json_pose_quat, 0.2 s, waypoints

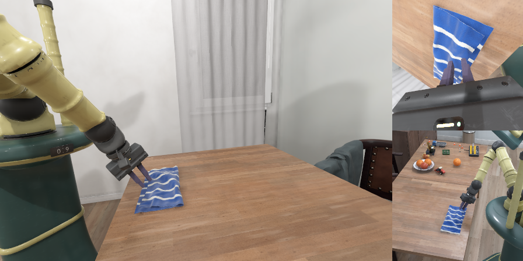R 386 188 64, 12 46 -88, -22 -85 -47, 18. Camera 847 -144 339, -57 80 -21, 82 57 -5
{"arm": {"position": [0.386, 0.188, 0.064], "rotation": [0.241, -0.962, 0.124, -0.029], "gripper": 0.018}}

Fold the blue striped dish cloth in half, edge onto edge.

{"arm": {"position": [0.398, 0.162, 0.059], "rotation": [0.272, -0.958, 0.089, -0.024], "gripper": 0.024}}
